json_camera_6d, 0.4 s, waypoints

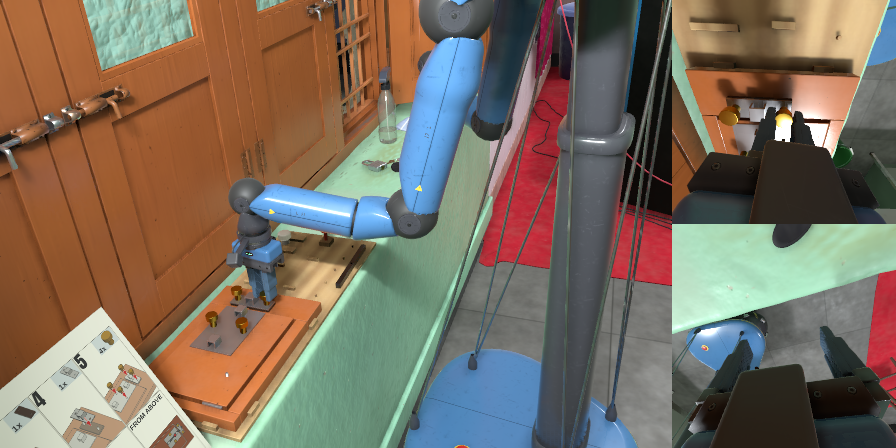R 292 -260 1833, 9 88 47, 47 -45 76, 94. L -151 143 1287, 9 88 47, 85 18 -50, 23. Base. Camera 791, -9 -88 -47
{"right": {"position": [0.292, -0.260, 1.833], "rotation": [-0.879, -0.153, 0.453, 0.469, -0.453, 0.758], "gripper": 0.094}, "left": {"position": [-0.151, 0.143, 1.287], "rotation": [0.519, -0.445, 0.730, 0.850, 0.176, -0.497], "gripper": 0.023}, "base": [0.000, 0.000, 0.000]}

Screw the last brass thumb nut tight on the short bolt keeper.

{"right": {"position": [0.292, -0.261, 1.833], "rotation": [-0.879, -0.153, 0.453, 0.469, -0.453, 0.758], "gripper": 0.094}, "left": {"position": [-0.151, 0.143, 1.287], "rotation": [0.874, -0.297, 0.384, 0.477, 0.374, -0.796], "gripper": 0.000}, "base": [0.000, 0.000, 0.000]}
